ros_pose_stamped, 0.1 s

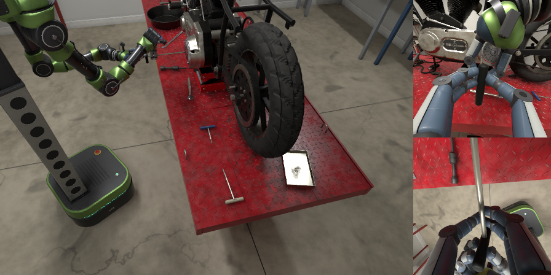R 631 -61 966, 13 22 -97, -48 -84 -26, 0, tips 0 -3 143, 12 3 145, -12 2 146. L 586 -39 994, 87 -49 0, -49 -87 2, 11, tips 0 14 144, 12 -14 146, -12 -14 146. Base. Camera -156 -1315 1906, 46 46 -76, 72 -69 2
right_pose: {position: {x: 0.6309, y: -0.0606, z: 0.9664}, orientation: {x: -0.959, y: 0.253, z: -0.033, w: 0.126}}
right_gripper: {position: 0.0000}
right_thumb: {thumb_x: 0.0000, thumb_y: -0.0034, thumb_z: 0.1434}
right_index: {index_x: 0.0115, index_y: 0.0030, index_z: 0.1448}
right_middle: {middle_x: -0.0115, middle_y: 0.0024, middle_z: 0.1455}
left_pose: {position: {x: 0.5857, y: -0.0393, z: 0.9943}, orientation: {x: 0.686, y: -0.172, z: 0.682, w: 0.188}}
left_gripper: {position: 0.0105}
left_thumb: {thumb_x: 0.0000, thumb_y: 0.0138, thumb_z: 0.1442}
left_index: {index_x: 0.0115, index_y: -0.0135, index_z: 0.1459}
left_middle: {middle_x: -0.0115, middle_y: -0.0142, middle_z: 0.1459}
base: {forward: 0.0000, left: 0.0000, turn_left: 0.000}

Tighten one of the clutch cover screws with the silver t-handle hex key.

right_pose: {position: {x: 0.6307, y: -0.0607, z: 0.9665}, orientation: {x: -0.959, y: 0.253, z: -0.033, w: 0.127}}
right_thumb: {thumb_x: 0.0000, thumb_y: 0.0051, thumb_z: 0.1394}
right_index: {index_x: 0.0115, index_y: -0.0031, index_z: 0.1426}
right_middle: {middle_x: -0.0115, middle_y: -0.0042, middle_z: 0.1420}
left_pose: {position: {x: 0.5842, y: -0.0407, z: 0.9946}, orientation: {x: 0.669, y: -0.224, z: 0.695, w: 0.135}}
left_gripper: {position: 0.0000}
left_thumb: {thumb_x: 0.0000, thumb_y: -0.0034, thumb_z: 0.1361}
left_index: {index_x: 0.0115, index_y: 0.0033, index_z: 0.1389}
left_middle: {middle_x: -0.0115, middle_y: 0.0006, middle_z: 0.1400}
base: {forward: 0.0001, left: 0.0000, turn_left: 0.000}
